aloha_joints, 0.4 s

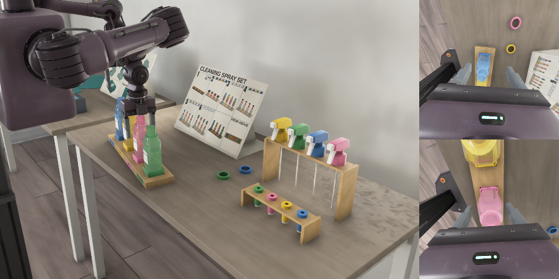R joints 100 -3 -113 91 -67 9 -76, 406 72 131, 0 -1 -100, 98 -19 0, 78. L joints 123 59 -126 100 -80 14 27, 477 347 236, 0 0 -100, 98 -17 0, 80. Torso joints 779. Base. Camera -231 -1124 679, 57 72 -40, 78 -62 0
[2.143, 1.034, -2.193, 1.751, -1.400, 0.250, 0.476, 0.73, 1.744, -0.046, -1.968, 1.584, -1.168, 0.165, -1.323, 0.71, 0.779, 0.000, 0.000, 0.000]

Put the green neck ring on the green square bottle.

[2.144, 1.035, -2.193, 1.752, -1.401, 0.250, 0.476, 0.73, 1.907, -0.003, -1.888, 1.657, -1.228, 0.304, -1.288, 0.71, 0.779, 0.000, 0.000, 0.000]
